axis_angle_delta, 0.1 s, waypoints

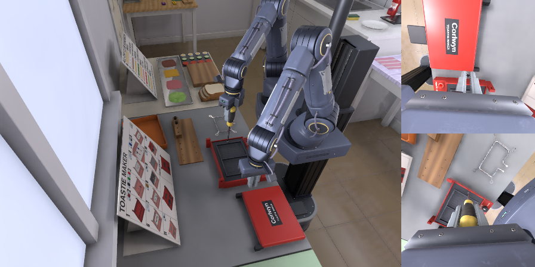R 380 59 1015, 1 0 -100, -81 -59 -1, 30. L 378 357 942, 0 0 -100, 100 0 0, 8. Base. Camera 662 840 1691, -14 -71 -69, -98 20 -1

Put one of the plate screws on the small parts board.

right position: 0.0 0.0 -0.3; rotation: 0.10 0.51 0.85 0.8; gripper: 0.0
left position: 0.0 -0.1 -0.1; rotation: -0.10 -0.44 0.89 0.4; gripper: 0.6
base: 0.0 0.0 0.0
